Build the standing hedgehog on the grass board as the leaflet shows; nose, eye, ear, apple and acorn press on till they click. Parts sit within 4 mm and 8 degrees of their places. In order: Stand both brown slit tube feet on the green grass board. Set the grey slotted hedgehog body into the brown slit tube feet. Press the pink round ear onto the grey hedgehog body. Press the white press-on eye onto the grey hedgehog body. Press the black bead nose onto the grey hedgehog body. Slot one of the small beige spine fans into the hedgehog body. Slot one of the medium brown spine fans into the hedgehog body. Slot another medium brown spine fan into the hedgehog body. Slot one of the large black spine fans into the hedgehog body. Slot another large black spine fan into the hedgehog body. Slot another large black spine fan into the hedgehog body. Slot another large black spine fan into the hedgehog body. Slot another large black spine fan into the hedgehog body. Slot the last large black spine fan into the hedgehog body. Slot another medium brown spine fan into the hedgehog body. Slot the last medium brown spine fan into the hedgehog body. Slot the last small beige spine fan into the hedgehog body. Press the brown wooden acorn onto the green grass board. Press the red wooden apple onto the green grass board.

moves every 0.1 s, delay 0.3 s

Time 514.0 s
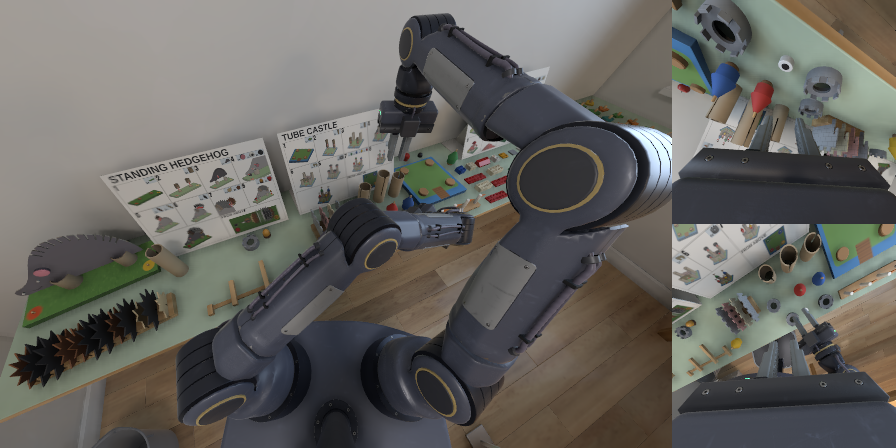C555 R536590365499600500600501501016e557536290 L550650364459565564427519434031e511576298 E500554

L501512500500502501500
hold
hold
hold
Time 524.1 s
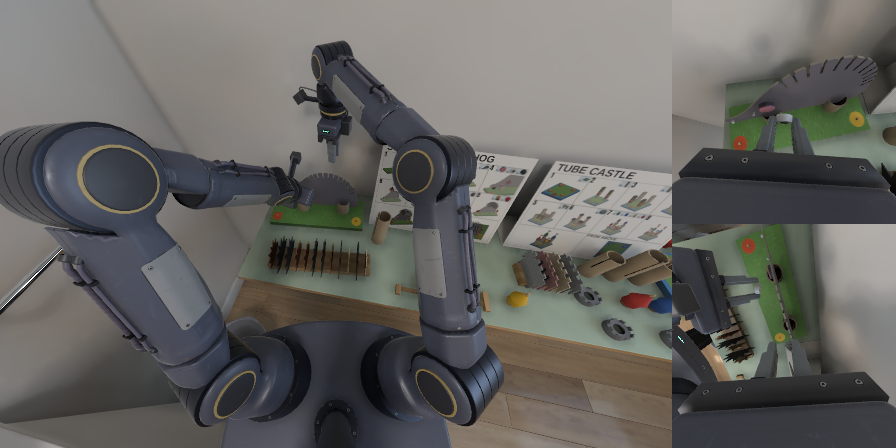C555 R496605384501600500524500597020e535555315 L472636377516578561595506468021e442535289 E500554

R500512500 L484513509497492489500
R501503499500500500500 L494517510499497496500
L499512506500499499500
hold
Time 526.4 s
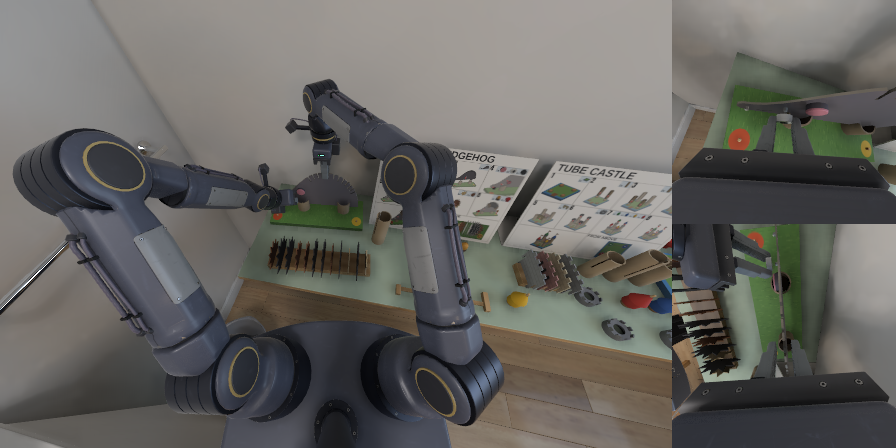C555 R491623386500600500509500600020e532561319 L460651383526576560596474491021e425547301 E500554

R501499499500500500480
hold
hold
hold
hold
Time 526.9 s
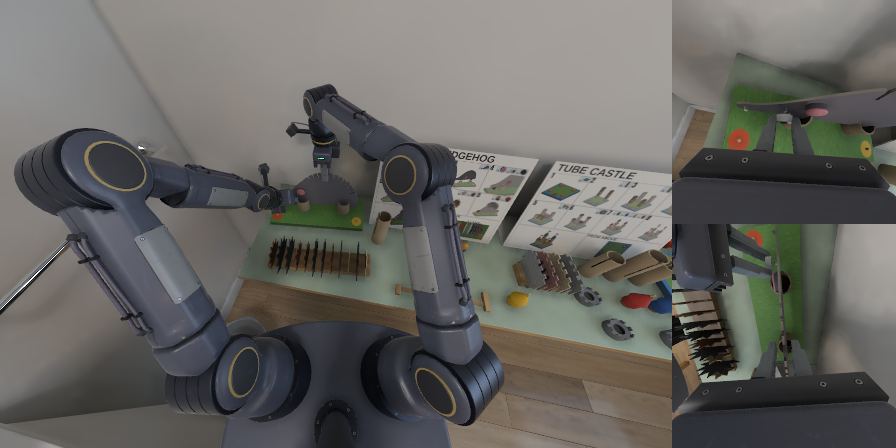C555 R491625386500600500509500600020e532561320 L460651383526576560596474491021e425546301 E500554

hold
hold
R501501498
R501502498
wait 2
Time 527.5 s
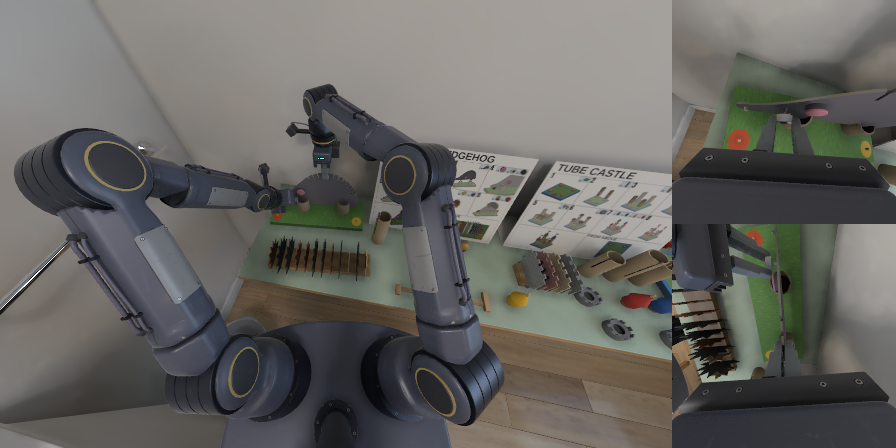C555 R491625386501600500509500600002e532561320 L460651383526576560596474491021e425546301 E500554

hold
L501500501
L501500502
L501499502
L501499502
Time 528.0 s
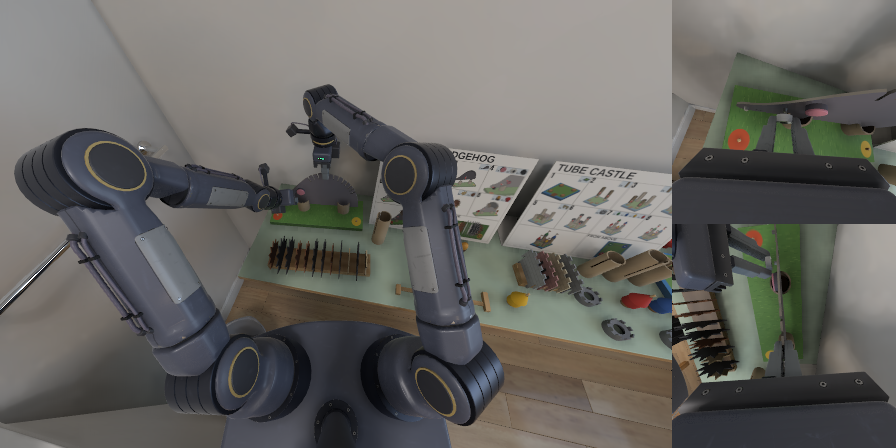C555 R491625386501600500509500600002e532561320 L460651384526576560596474491021e425547301 E500554

L501499502
L501499502
L501499502
L501499502
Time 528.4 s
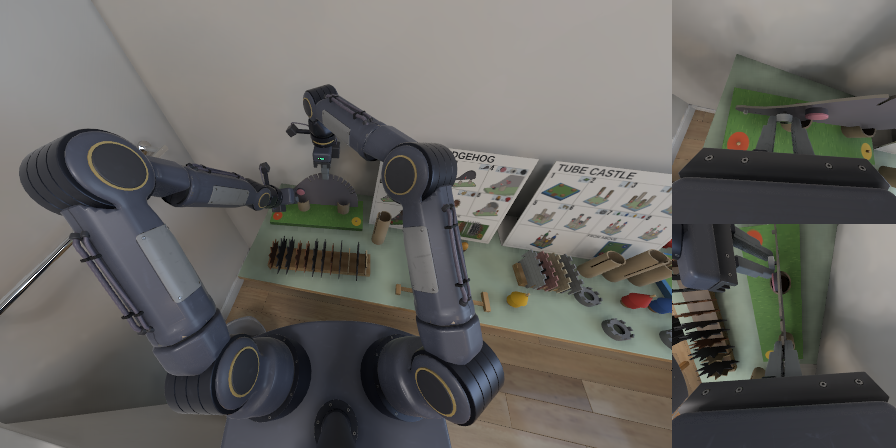C555 R491625386501600500509500600002e532561320 L461651385526576560596474491021e425547302 E500554

L501499502
L501499502
hold
hold
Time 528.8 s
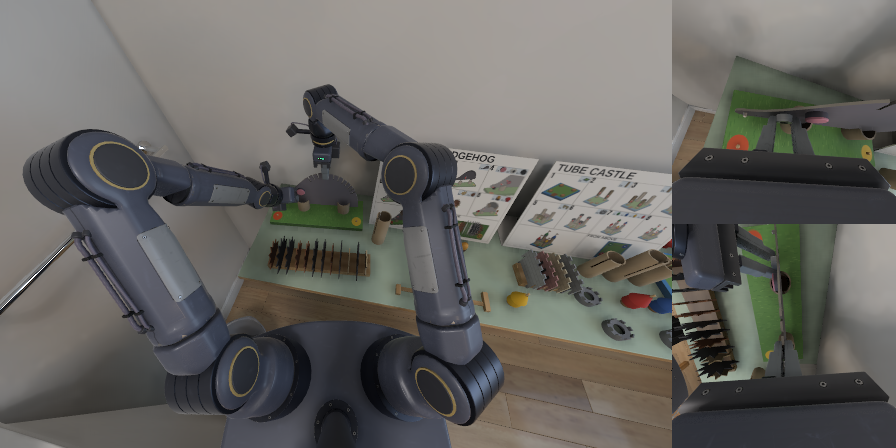C555 R491625386501600500509500600002e532561320 L461651386526576560596474491021e425548303 E500554

R501499499500500500500 L501499499
hold
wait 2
R501500499500500500514 L501499499500500500514
L501499499500500500509
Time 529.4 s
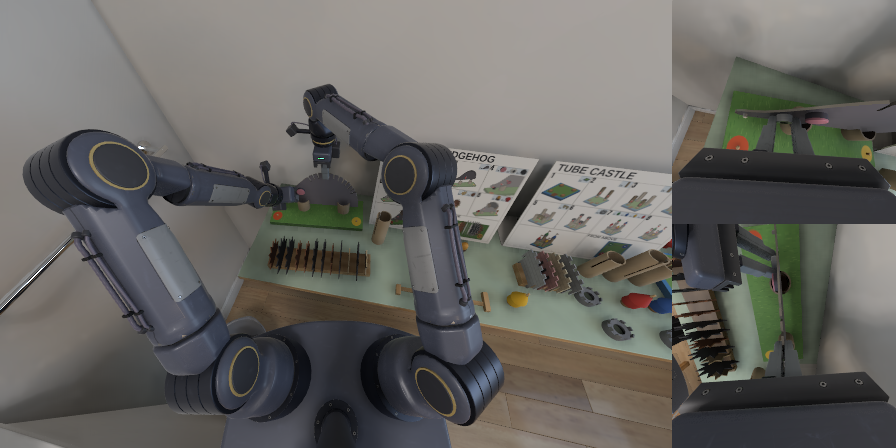C555 R491625386501600500509500600002e532561319 L461651386526576560596474491021e424548303 E500554

hold
hold
L500500499
hold
R500495498 L499498495
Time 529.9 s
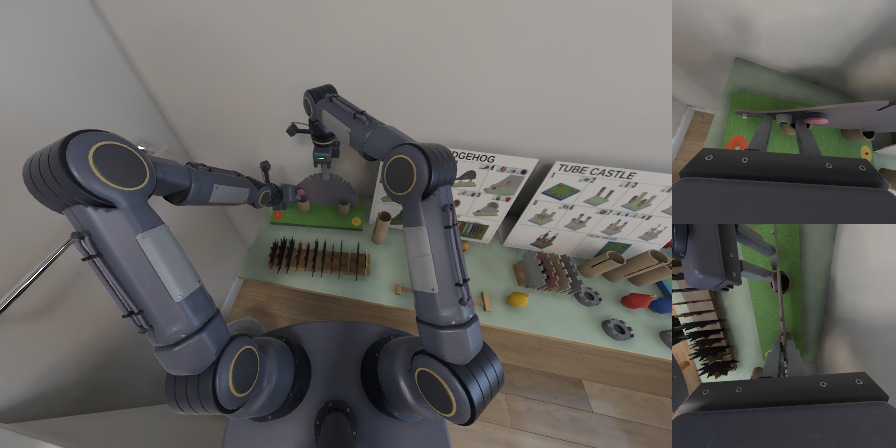C555 R491625386501600500509500600015e532561320 L461651386526576560596474491030e424548303 E500554

R501486498 L498493485
R500477495 L497483478
R499473487 L497470476
R496477476 L497459478
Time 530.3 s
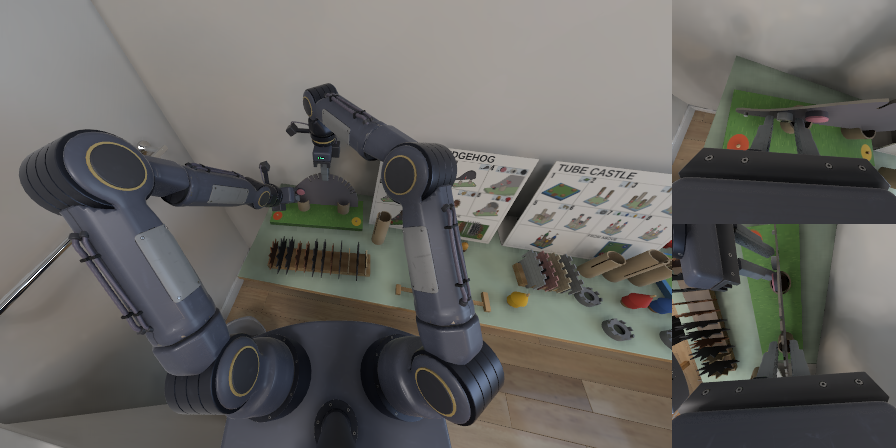C555 R491624386501600500509500600016e532561319 L460650385526576559596474491030e424548302 E500554

R492486463 L496449479
R492495459 L496450482
R494498467 L498461486
R497499479 L500474492
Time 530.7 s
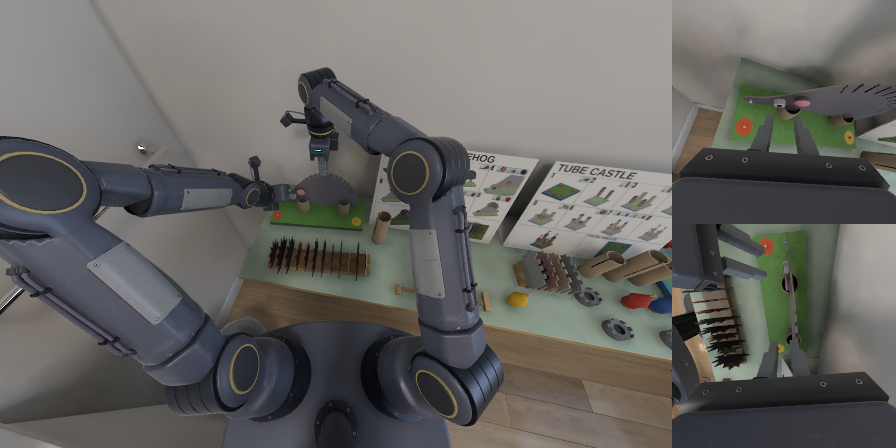C555 R489614379501600500509500600016e533556315 L459636375526576560596474491030e420541288 E500554

R499500491 L501489497
L501497499
hold
hold
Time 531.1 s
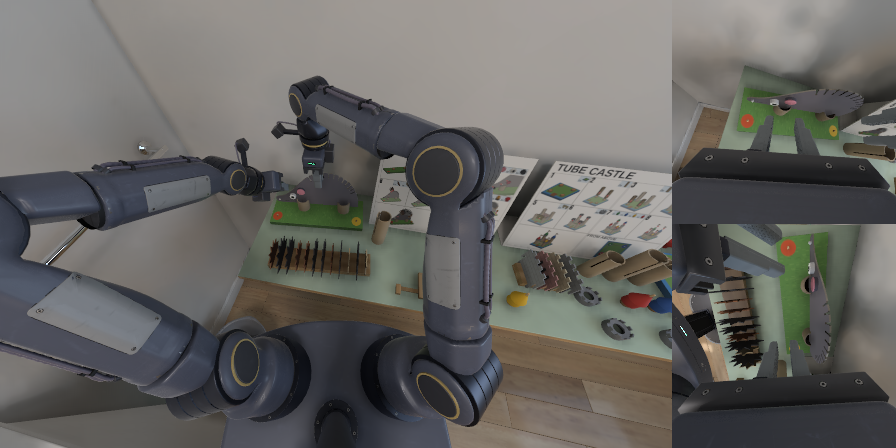C555 R487613367501600500509500600016e537547307 L457621371526576560596474491030e417537273 E500554

R501499498
B500497499
B500492498
B499487497
B499482496
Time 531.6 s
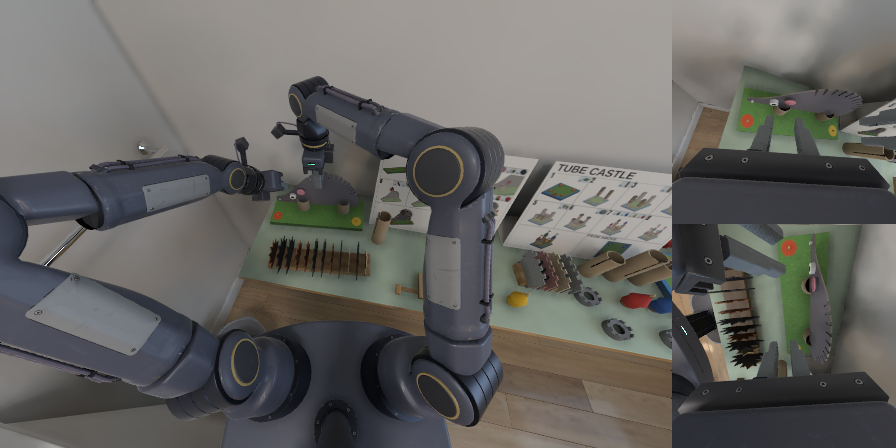C555 R487613367501600500509500600016e537547307 L458621370526576560596474491030e417537273 E500554

B499478495
B499474495
B499469493
B499464492
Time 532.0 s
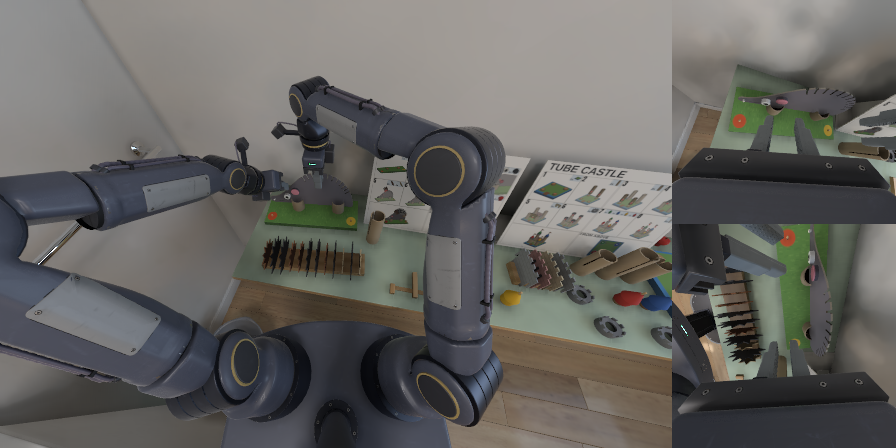C555 R487613367501600500509500600016e538547307 L458621370526576560596474491030e417537273 E500554

B499461491
B498458491
B498454490
B498449489
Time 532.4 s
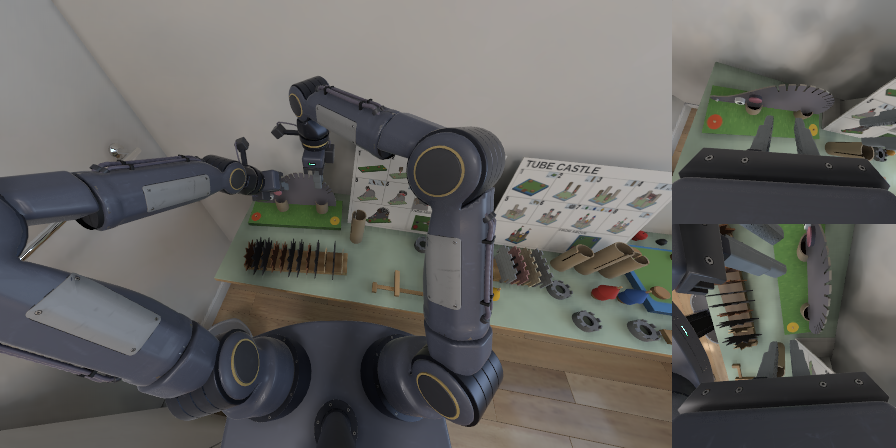C555 R487613367501600500509500600016e538547307 L458621370526576560596474491030e417537273 E500554

B498446488
B497443487
B497441487
B497437486
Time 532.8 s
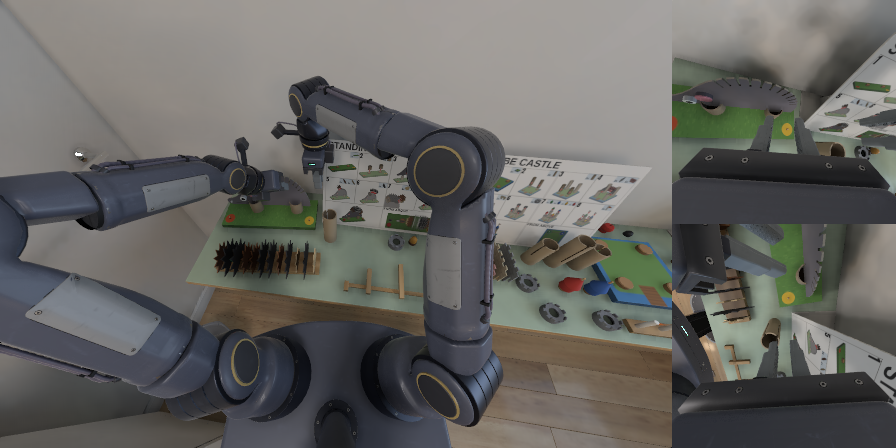C555 R487613367501600500509500600016e538547307 L458621370526576560596474491030e417537273 E500554

B497435485
B497434485
B497430485
B497429484
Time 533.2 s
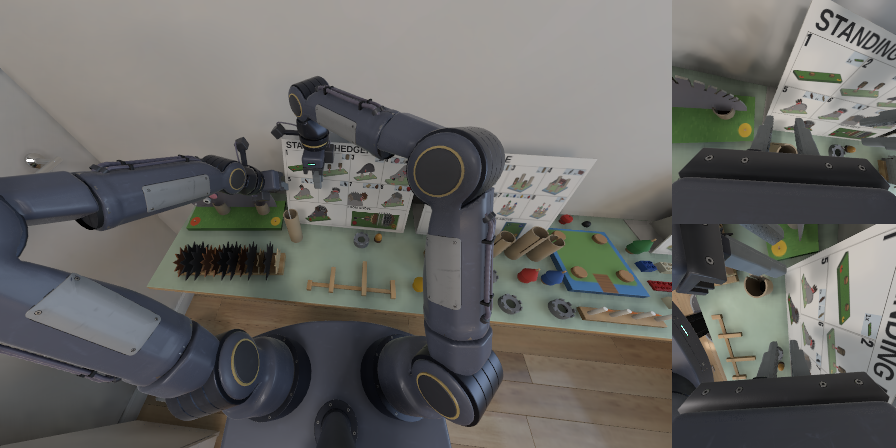C555 R487613366501600500509500600016e538547307 L458621370526576560596474491030e417537273 E500554

B496428484
B496426483
B496426483
B497425483
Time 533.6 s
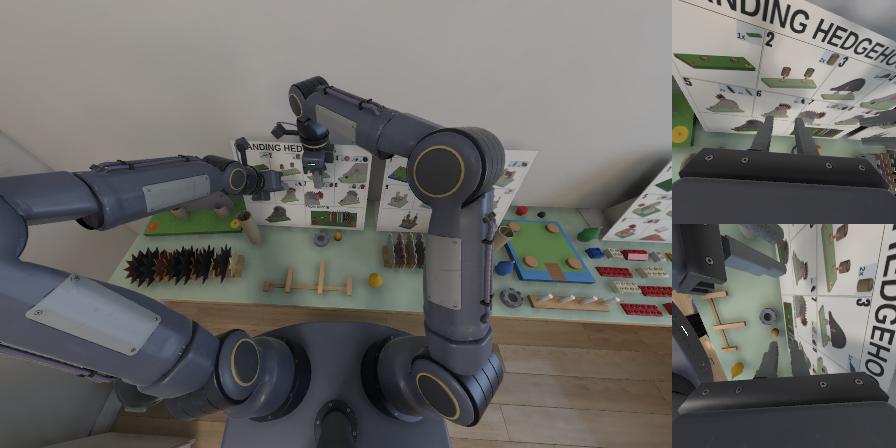C555 R487613367501600500509500600016e537547307 L458621370526576560596474491030e416537273 E500554

B497424484
B496426484
B496427484
B497428484
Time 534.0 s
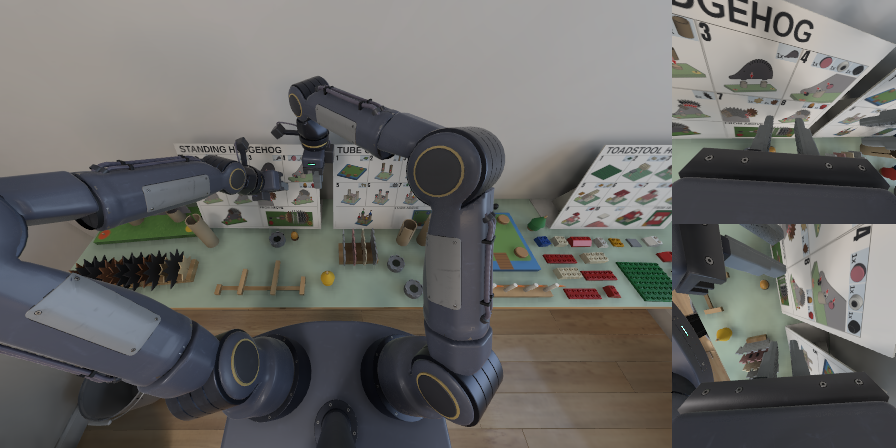C555 R487613367501600500509500600016e537547307 L458621370526576560596474491030e417537273 E500554

B497428484
B496430484
B496430484
B497433485
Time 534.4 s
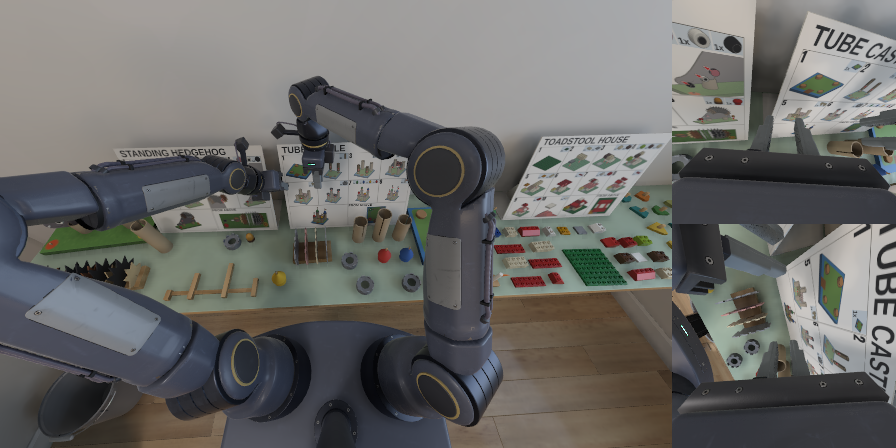C555 R487613367501600500509500600016e537547307 L458621370526576560596474491030e417537273 E500554

B497435485
B497437486
B498440487
B498443487
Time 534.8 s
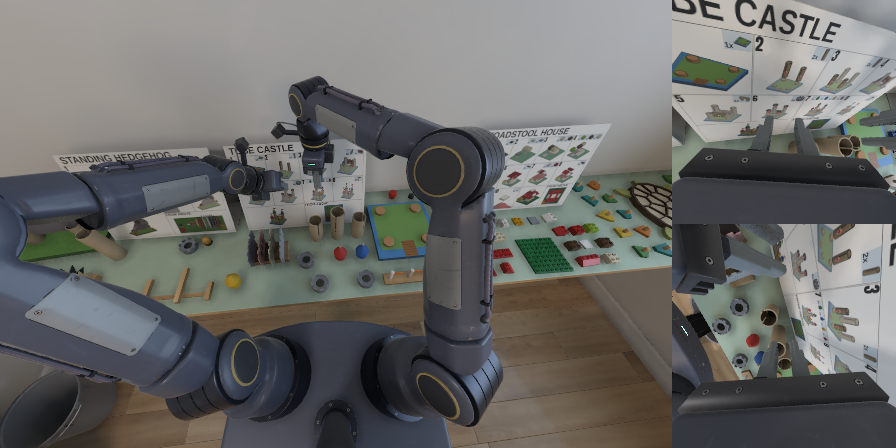C555 R487613367501600500509500600016e537547307 L458621370526576560596474491030e416537273 E500554

B497446488
B498450489
B498452489
B498457490
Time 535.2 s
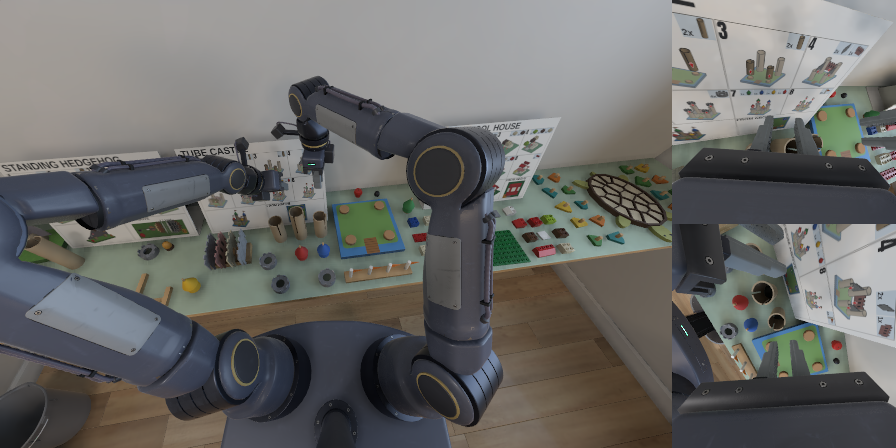C555 R487613366501600500509500600016e537547307 L458621370526576560596474491030e417537273 E500554

B498461492
B499465493
B499469493
B499473493
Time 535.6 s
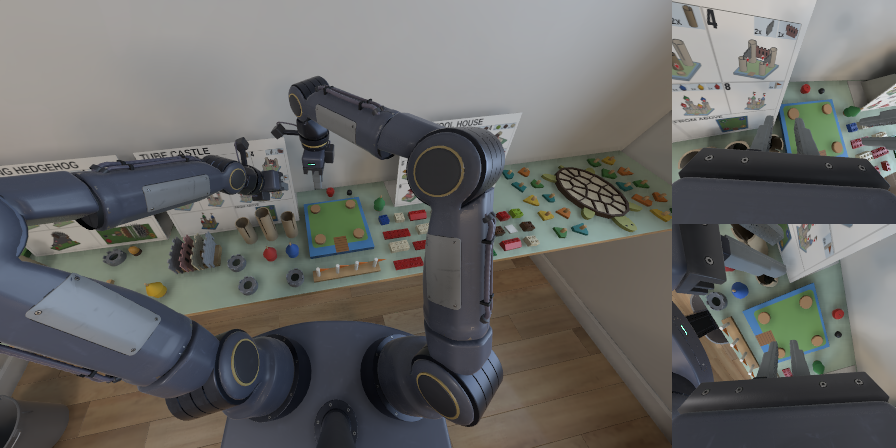C555 R487613367500600500509500600016e537547307 L457621370526576560596474491030e416537273 E500554

B499477495
B499483496
B499487497
B500492498
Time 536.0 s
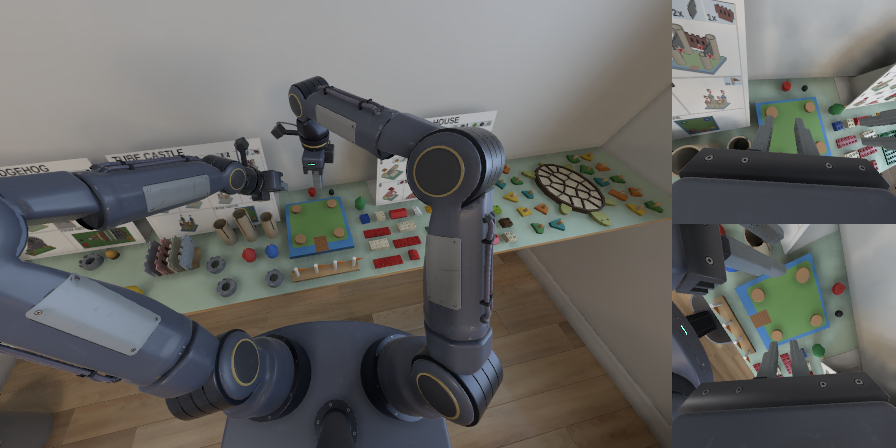C555 R487613367501600500509500600016e537547307 L458621370526576560596474491030e416537273 E500554

B500496499
hold
hold
hold
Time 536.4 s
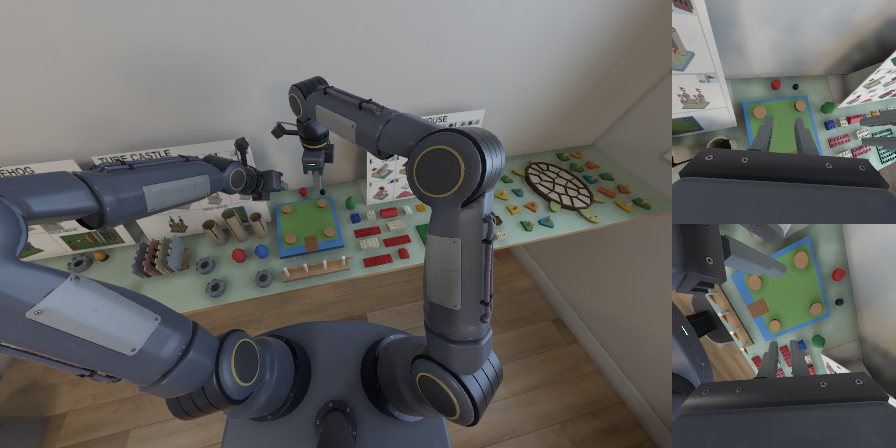C555 R487613367500600500509500600016e537547307 L457621370526576560596474491030e416537273 E500554

hold
R504497499500506500500 L503501502502505504506
R507493500500514500500 L505503504504510509500
R509490501500521500500 L507506507506514513500
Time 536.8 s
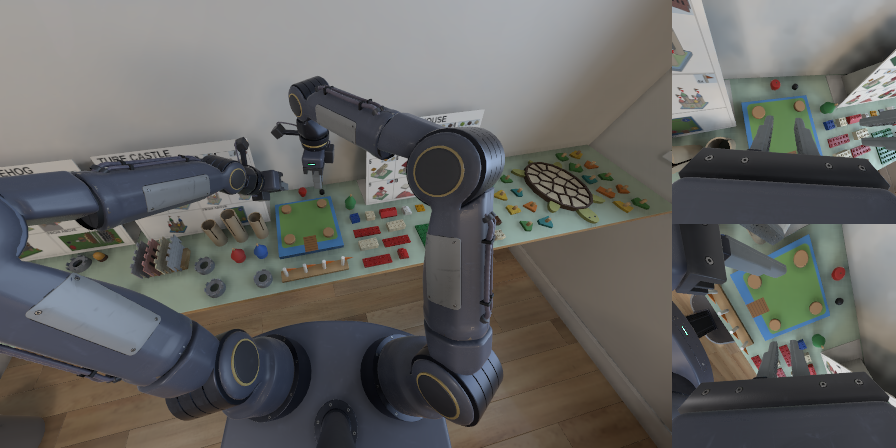C555 R487613367501600500509500600016e537547307 L458621370526576560596474491030e417537273 E500554

R511488501500526500500 L508507509507518517500
R511488501500525500500 L508508511507520518500
R510489501501522500500 L508508512508521518500
R507492500501517500500 L509509511508521519500
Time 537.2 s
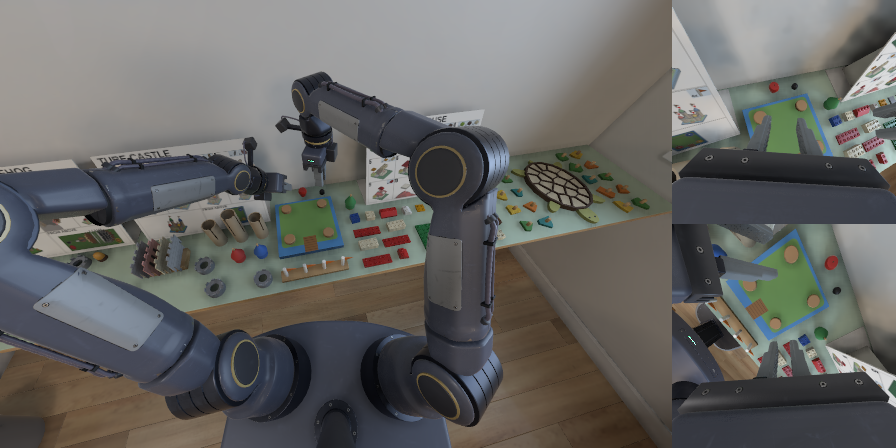C555 R489611367501600500528500596016e537546306 L459623373525576560596486477036e417537276 E500554

R505494499500511500500 L509508511508521519500
R505495500500509500500 L509508511507521519500
R506494501500511500500 L508509511507520519500
R507492501500517500500 L509508510507519518500
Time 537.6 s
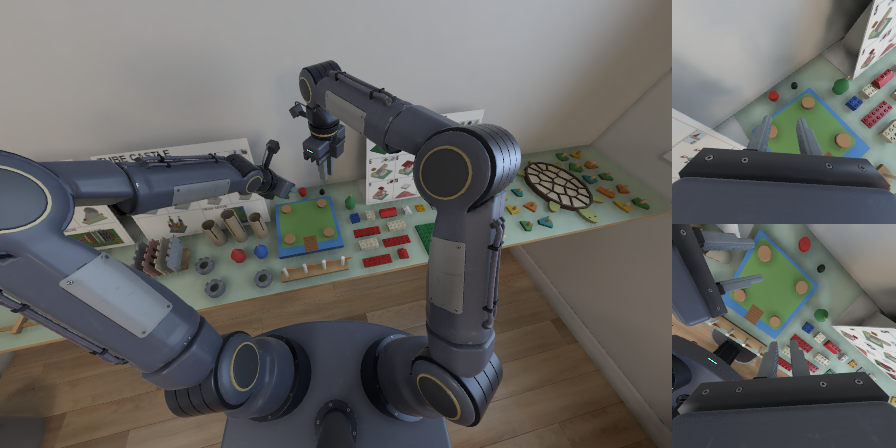C555 R493607368501600500558499581016e538545304 L463627378523576561584516448036e419539284 E500554

R508491500500521501500 L509507508506517516500
R507492500500518501500 L505505506505512511500
R506494500500513500500 L503503504503509508500
R504495500500509499500 L502502503502507506500
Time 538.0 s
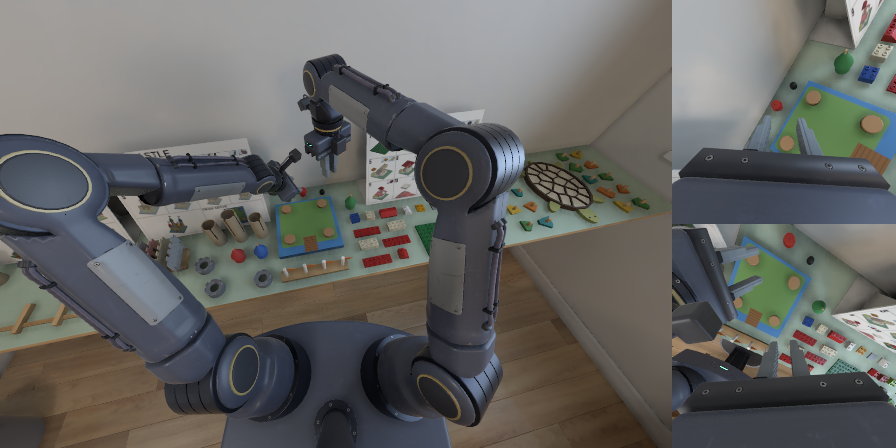C555 R495604368501600500573500569016e538544303 L466631383521576562556543429036e422541291 E500554

R504495500500510500500 L503503503502507507500
R507493500500515500500 L505504506504511510500
R510490500500521500500 L506505508505515514500
R510488500500525500500 L507507509506518517500
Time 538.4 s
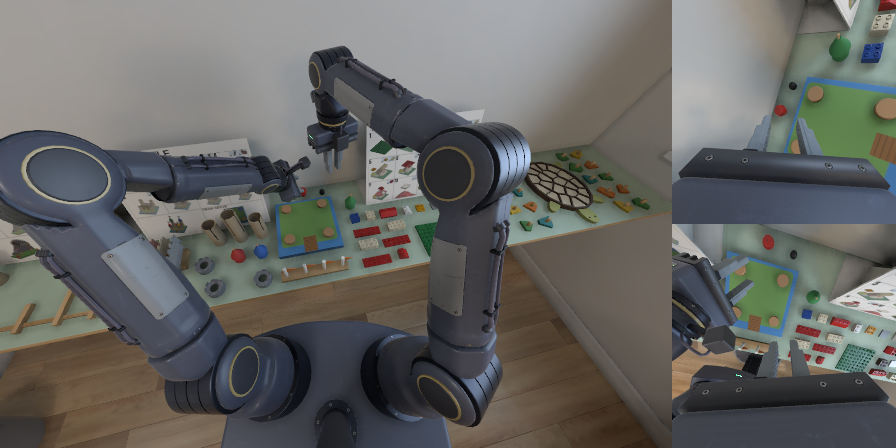C555 R497601369500600500586500551016e538543302 L468633386520575563537554424036e423543295 E500554

R511488501501526500500 L509507510506520519500
R510491501501521500500 L510508511506520520500
R507494500500514500500 L509508511506519519500
R503497499500507500500 L506506509505516515500
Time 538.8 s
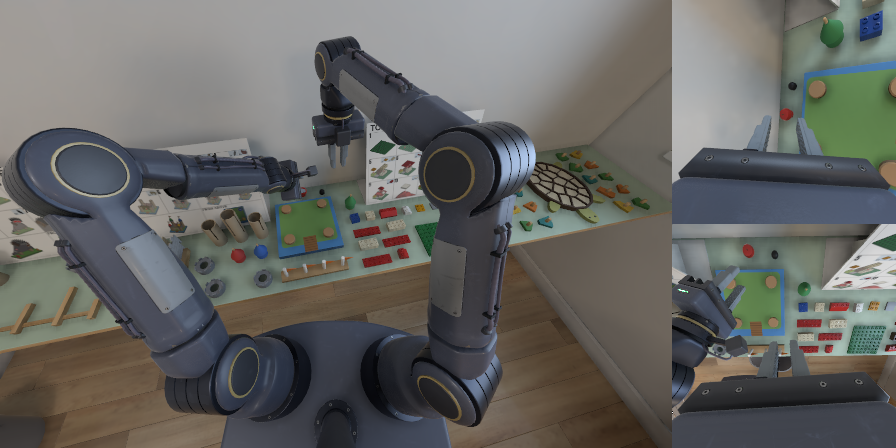C555 R501598369500600500597500524016e539543301 L470636389518575564509564423036e425545299 E500554

L504504506504512511500
L504502504503508508500
R501499499 L504502503502507507500
L503503504502508509500
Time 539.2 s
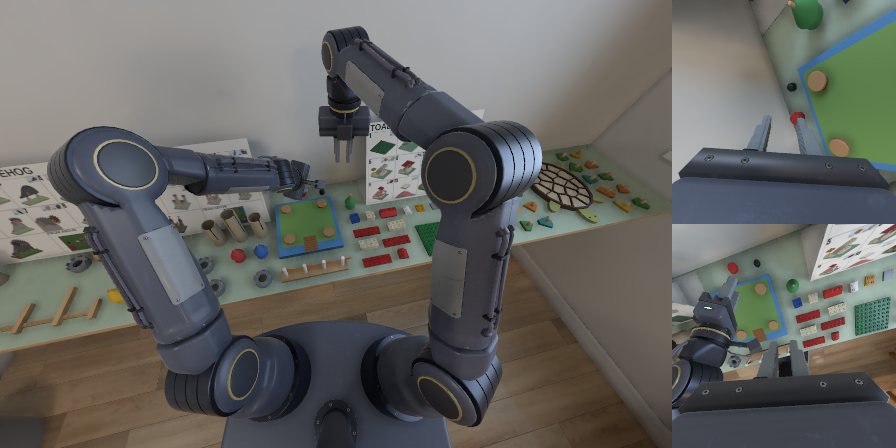C555 R503595370500600500600500500016e539542300 L473640394516574565469566432036e428548305 E500554

L504505505503511511500
L507507507504515515500e503509512
L509508510505518518500e506511514
L508509511505519519500
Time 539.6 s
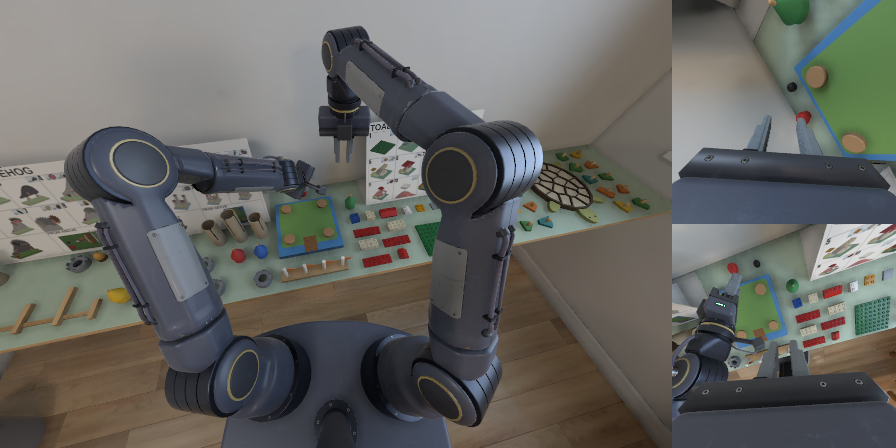C555 R503595370500600500600500500016e539542300 L475641396515574566452564439036e430549307 E500554

L509508512505520520500
L508507512504520521500
L508508512504520521500
L508508511505520520500
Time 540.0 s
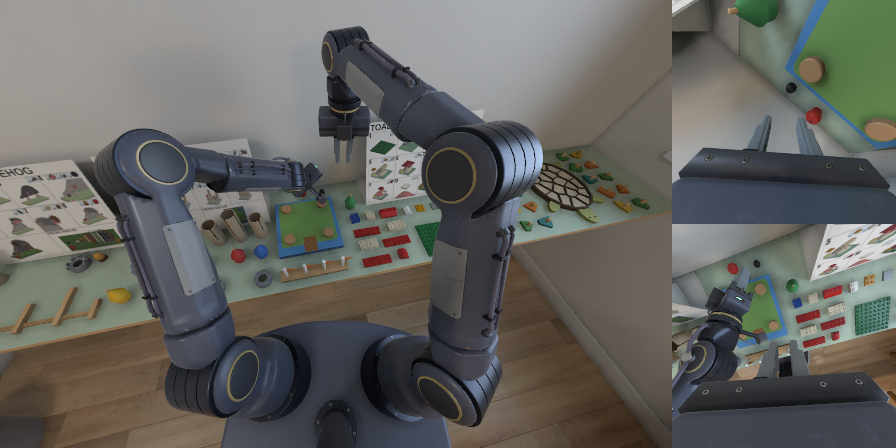C555 R503595370500600500600500500016e539542300 L478645401513573567424551459036e433553312 E500554

L508509510505521520500
L507512509504519519500
L506515508504516517500
L505518506503510511500
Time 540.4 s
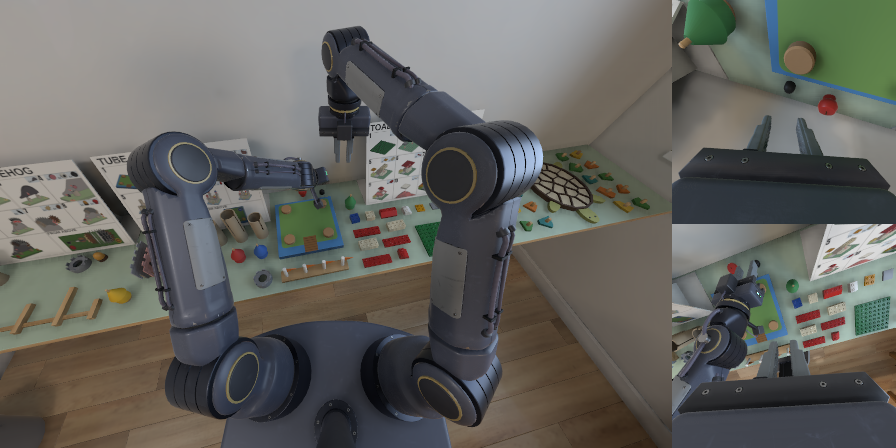C555 R503595370500600500600500500016e539542300 L482649406511573568404525489036e438558317 E500554

L502520502501505505500
L501513500
hold
hold
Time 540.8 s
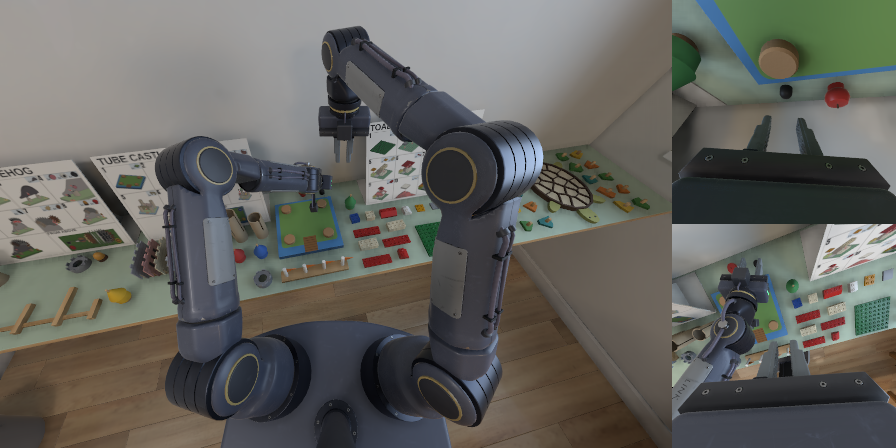C555 R503595370500600500600500500016e539542300 L484656410509572569401501512036e443562322 E500554

L500508501
L500516503
L500519503
L501516503
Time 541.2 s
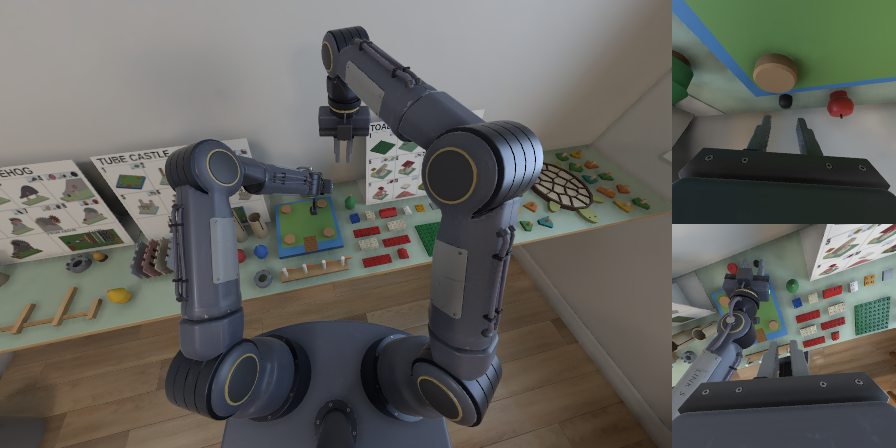C555 R503595370500600500600500500016e539542300 L484659411510572569401500514036e444564323 E500554

L501509501
hold
L500499499
L500499499500500500464
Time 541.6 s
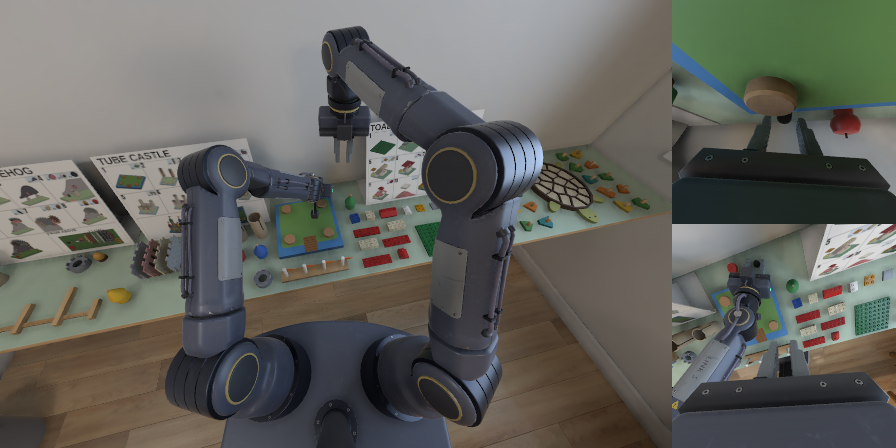C555 R503595370500600500600500500016e539542300 L484667412510572569401500514036e445570327 E500554

hold
hold
hold
hold
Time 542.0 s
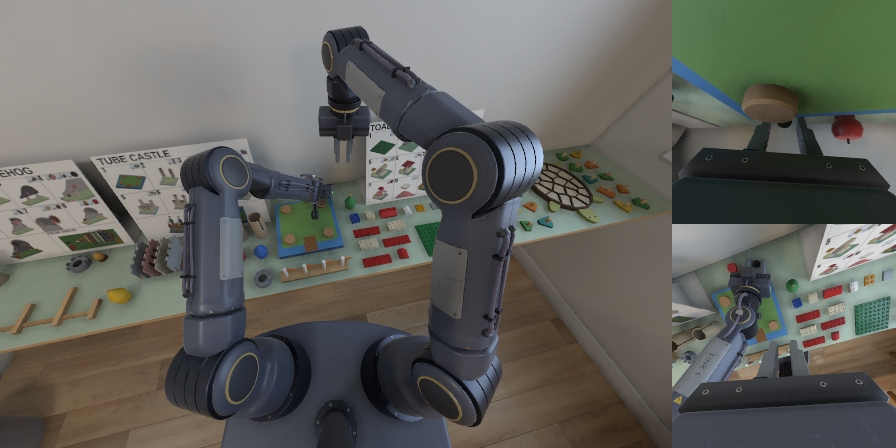C555 R503595370500600500600500500016e539542300 L484668412510572569401500514036e445570327 E500554

hold
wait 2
L500488498
L499476496
L497469489e493479486
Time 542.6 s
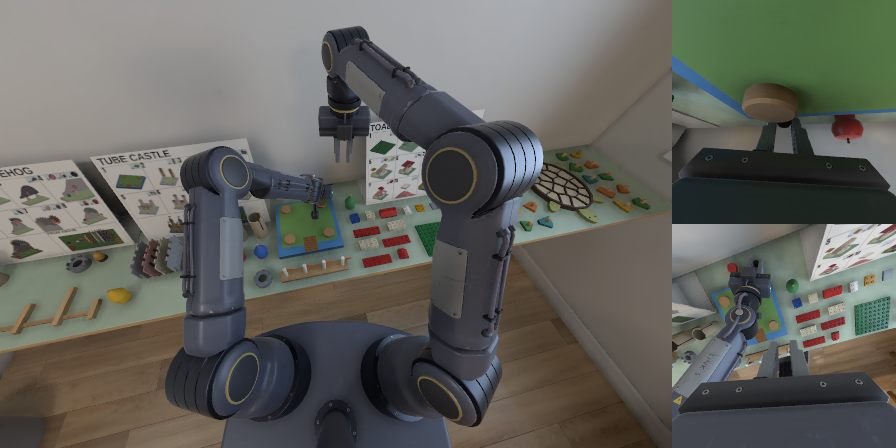C555 R503595370500600500600500500016e539542300 L485667412510572569401500514020e445570327 E500554

L494466481e488475481
L489465470e484469474
L485465461
L484466458
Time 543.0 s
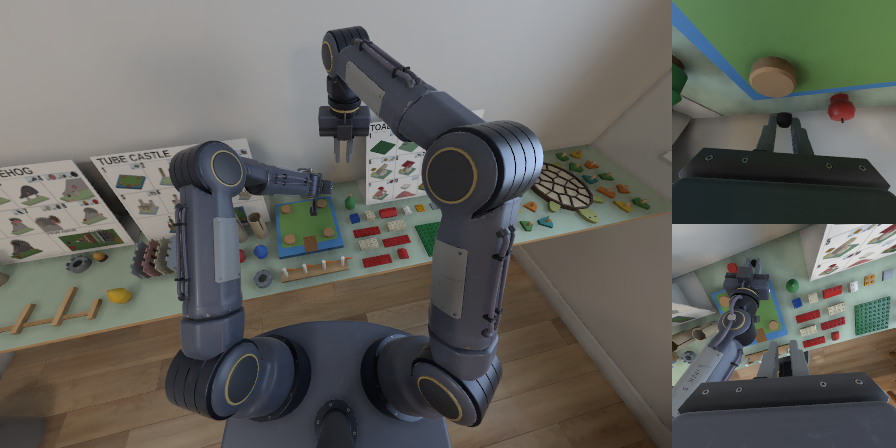C555 R503595370500600500600500500016e539542300 L484659411510572569401500514020e443564323 E500554

L485468457
L485468456
L485467455
L487468458
